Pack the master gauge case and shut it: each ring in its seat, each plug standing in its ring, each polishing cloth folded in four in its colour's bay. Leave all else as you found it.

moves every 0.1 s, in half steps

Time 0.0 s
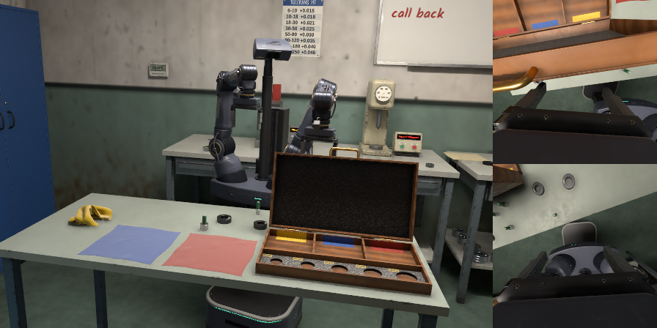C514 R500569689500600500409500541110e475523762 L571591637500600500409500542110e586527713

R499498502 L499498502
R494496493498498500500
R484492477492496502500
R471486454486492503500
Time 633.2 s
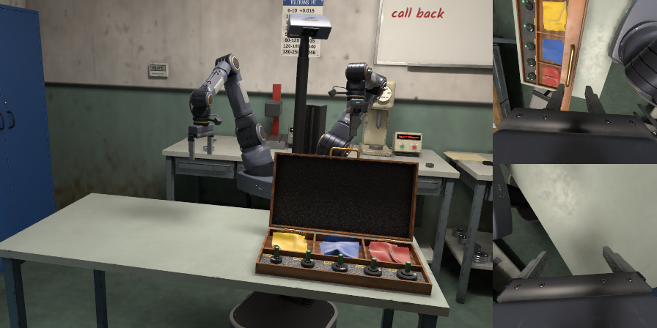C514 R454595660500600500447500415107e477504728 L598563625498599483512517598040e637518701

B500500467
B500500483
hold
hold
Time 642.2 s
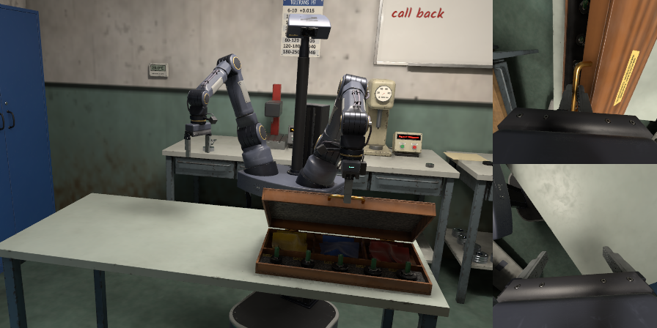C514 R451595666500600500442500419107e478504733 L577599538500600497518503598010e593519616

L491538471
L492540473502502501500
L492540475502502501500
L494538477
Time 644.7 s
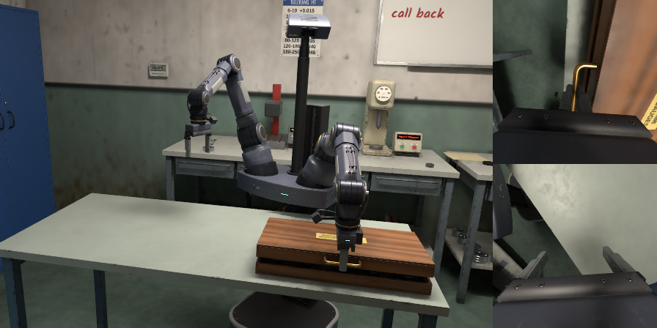C514 R451595666500600500442500419107e478504733 L573643519501600504518495598010e584558590

L498522500
L498518500
L498514500500502502500
L498510500
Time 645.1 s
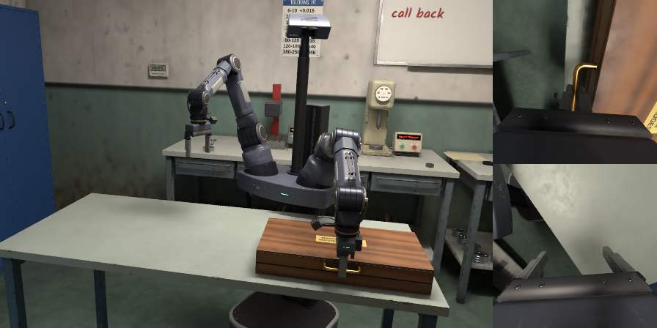C514 R451595666500600500442500419107e478504733 L573647518501600505518495598010e583562589

L498508500
L496506501
hold
hold
hold
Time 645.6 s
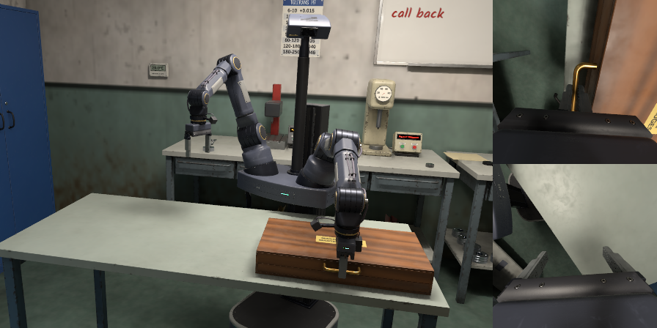C514 R451595666500600500442500419107e478504733 L573647518501600505518495598010e583563588

L498504500500502500515
L498502500500502500508
L498500500
L498498500
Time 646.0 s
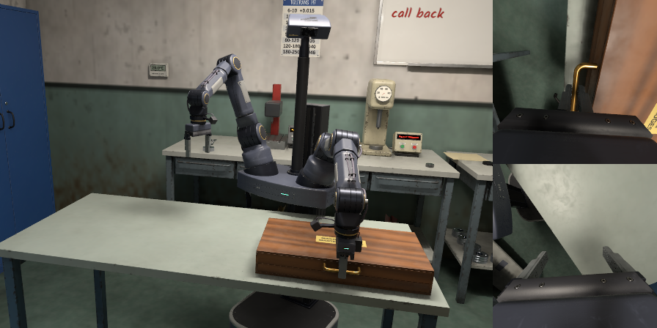C514 R451595666500600500442500419107e478504733 L573647518501600505518495598018e583563588

L498496500
L502492501
L502486501
L500482502
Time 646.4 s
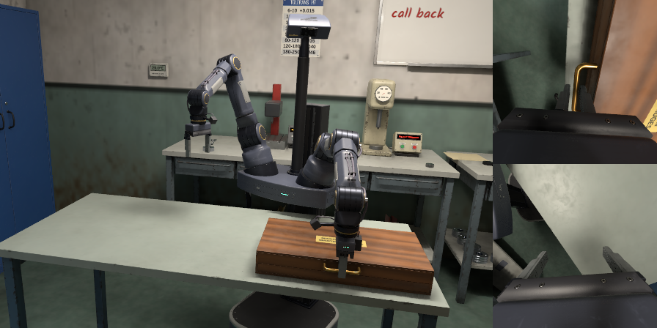C514 R451595666500600500442500419107e478504733 L573646518501600505519495598018e583563588

L499474502
L499468502
L500464502
L500462500
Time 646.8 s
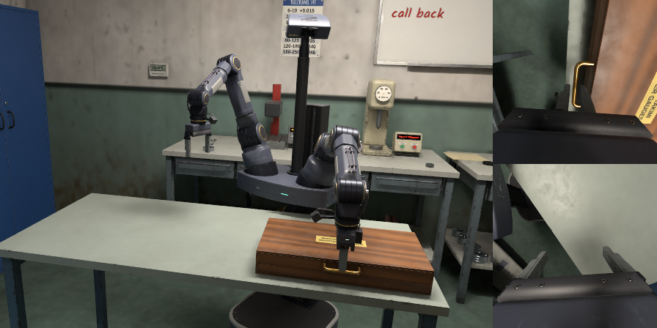C514 R451595666500600500442500419107e478504733 L573640517501600505519495598018e583560589

L500462502
L500462502500502500508
L501472504500512500500
L501482504500526502517
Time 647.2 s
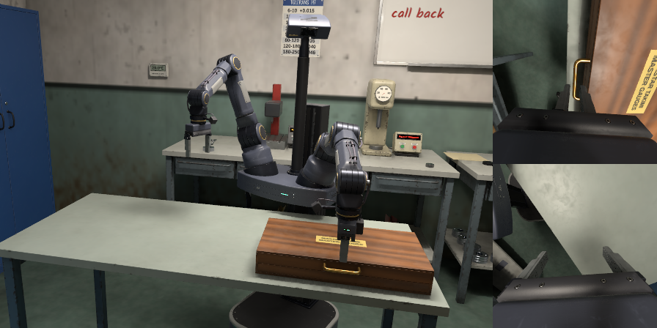C514 R451595666500600500442500419107e478504733 L573633517501600505524495597018e583557590

L501492506499534502500
L503494503498536500519
L503492503498538500500
L501492504498538500509
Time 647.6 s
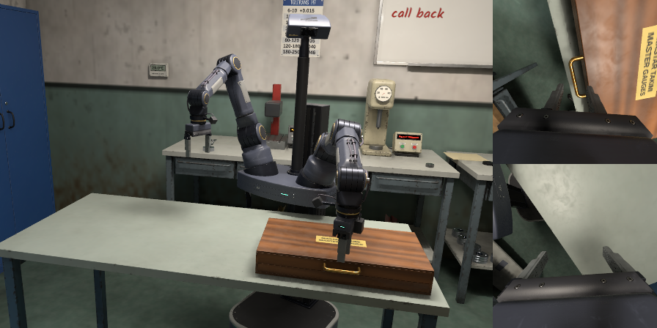C514 R451595666500600500442500419107e478504733 L573632517501600504549496587050e584555591

L503492505499536502500
L501492506499536502508
L503494503498536500500
L500492502498538500509
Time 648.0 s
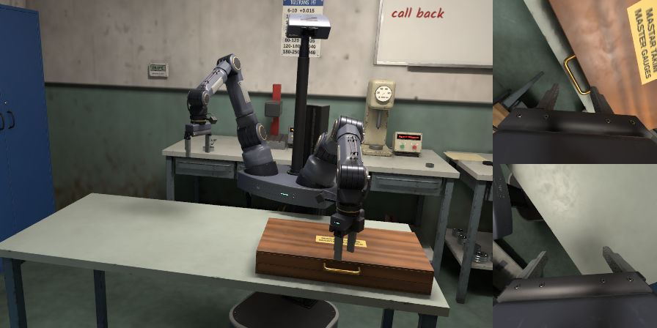C514 R451595666500600500442500419107e478504733 L574631518501600502570497571067e586553591

L501492504500536500500
L501492506500536502509
L501494506499536502500
L503492505499538502508
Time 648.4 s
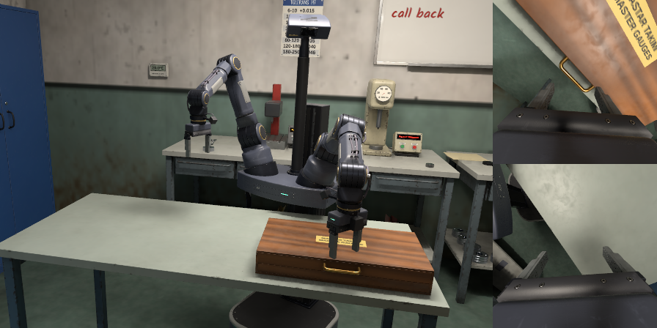C514 R451595666500600500442500419107e478504733 L574630518501600502587499550085e587551592

L503490505498538500500
L501492506498536500509
L501492504498536500500
L501492504499534502504
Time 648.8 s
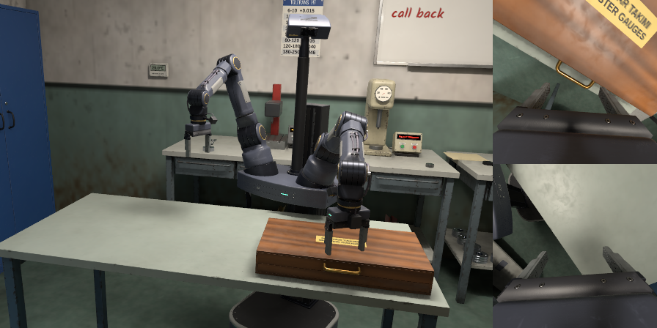C514 R451595666500600500442500419107e478504733 L574629518500600501597499526100e589549593

L501492504499530502500
L501494504500522500500
L500496502500512500500
L499498502
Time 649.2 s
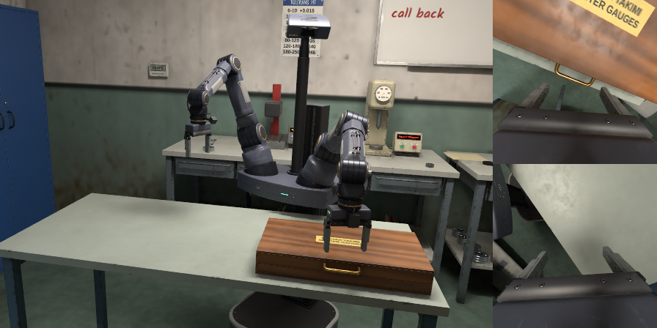C514 R451595666500600500442500419107e478504733 L574628518500600500599500512100e590549593

hold
hold
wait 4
L499486515500496500505
L498472527500494500500
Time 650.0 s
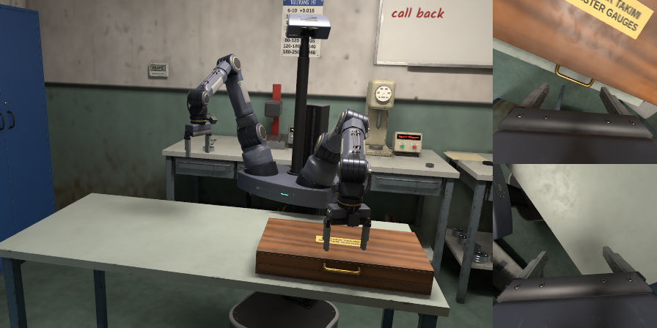C514 R451595666500600500442500419107e478504733 L574627520500600500599500514101e590547594

L497454542500490500500
L497444550500486500503e503434538
L496440554500486500500
L493440557500486500500
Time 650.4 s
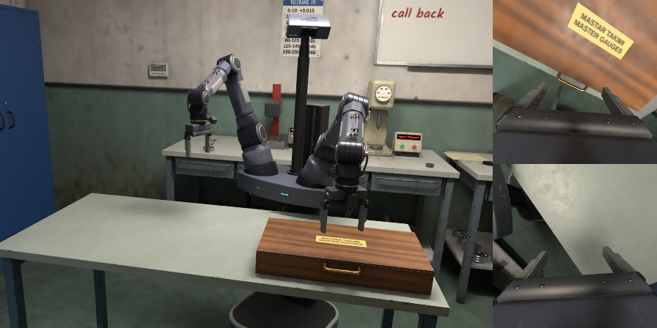C514 R451595666500600500442500419107e478504733 L573616530500600500597500523108e592534601

L492446563500484500500
L491452568500482500500
L489460575502482500500
L486466581502482500500
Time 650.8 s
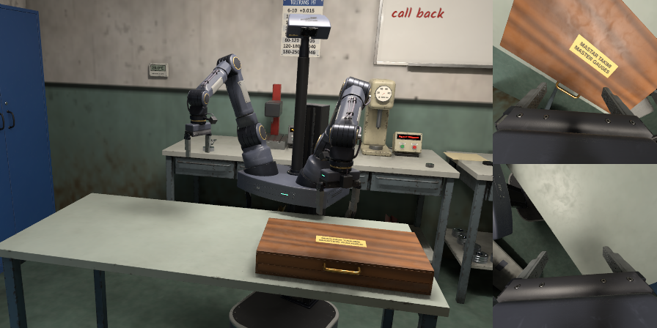C514 R451595666500600500442500419107e478504733 L571607544500600500594500535108e594522613

L483474584500480500500
L482476589500480500500
L482478590502480500500
L482480589502480500500
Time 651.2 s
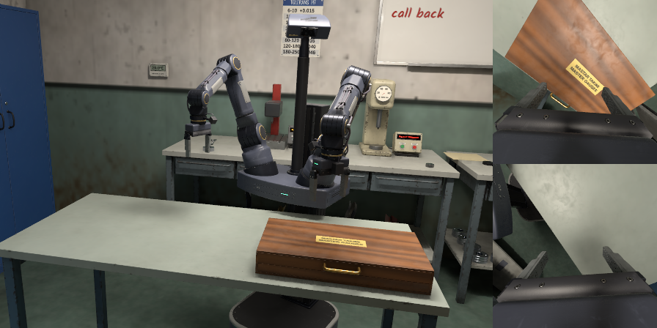C514 R451595666500600500442500419107e478504733 L567602562500600500588500548108e597512625

L482480589500480500500
L482480590500480500500
L480480591502480500500
L480478589502480500500
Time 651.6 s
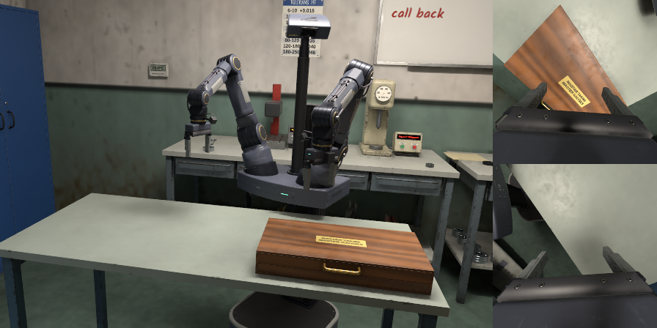C514 R451595666500600500442500419107e478504733 L563598580500600500580500560108e602506638

L478476591502480500500
L481474593500480502500
L479476593500480502500
L480480589502480500500
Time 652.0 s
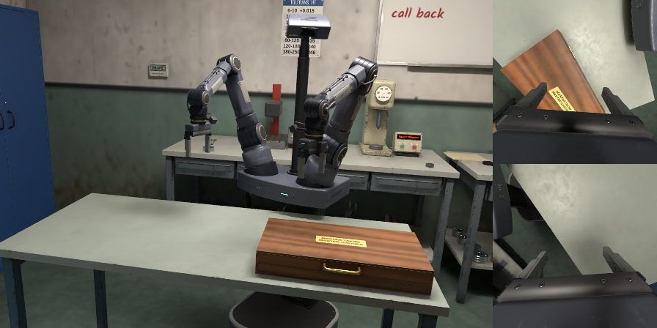C514 R451595666500600500442500419107e478504733 L558594599499600499570501571108e609504649

L478482591502478500500
L481482587502480500500
L484484572500484500500
L488488554500488500500
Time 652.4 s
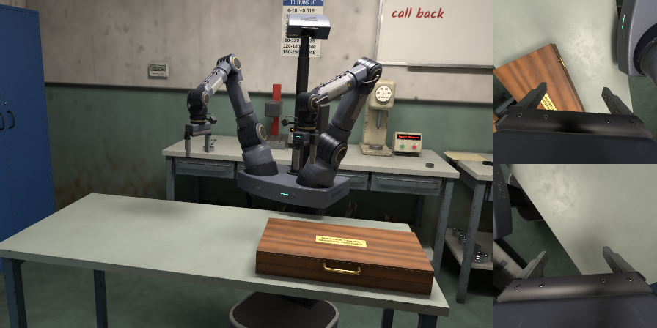C514 R450595666500600500442500419107e478504733 L555590615500600499560501580108e615504655

L495494530
hold
hold
hold
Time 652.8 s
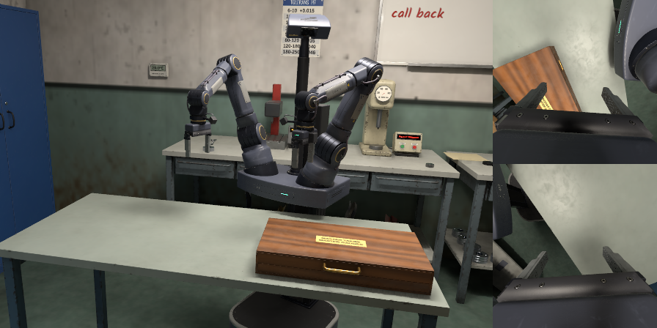C514 R450595666500600500442500419107e478504733 L554590617500600500559500581108e616504656

hold
hold
hold
hold
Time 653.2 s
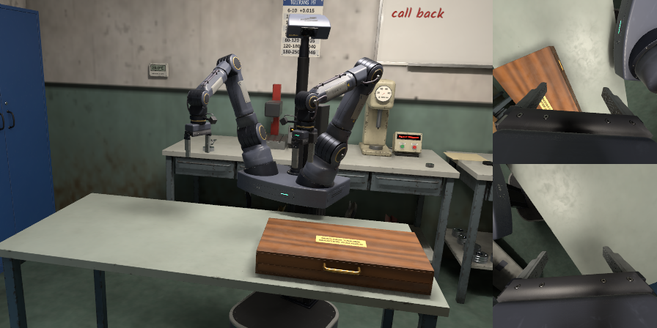C514 R450595666500600500442500419107e478504733 L554590617500600500559500581108e616504656

hold
hold
hold
hold
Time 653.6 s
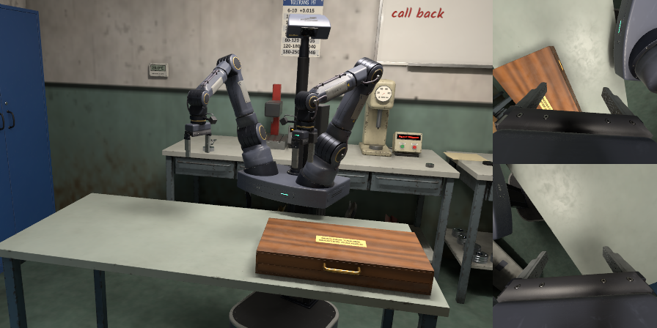C514 R450595666500600500442500419107e478504733 L554590617500600500559500581108e616504656

done
